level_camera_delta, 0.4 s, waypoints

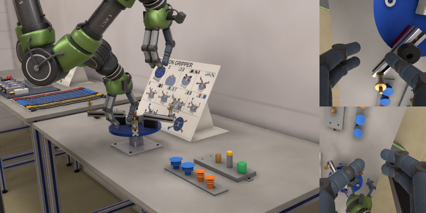R -5 144 1056, 0 100 1, -59 0 -81, 23, tips 0 -20 145, 12 20 147, -12 20 146. L -141 353 1238, 0 100 0, 82 0 57, 35, tips 0 26 145, 12 -26 147, -12 -26 146. Base. Camera 490, -1 25 97, 100 5 0

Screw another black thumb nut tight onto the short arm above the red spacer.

R501500503500500500501t500500500i500500500m500500500 L526501538499498500501t500500500i500500500m500500500 B500500500
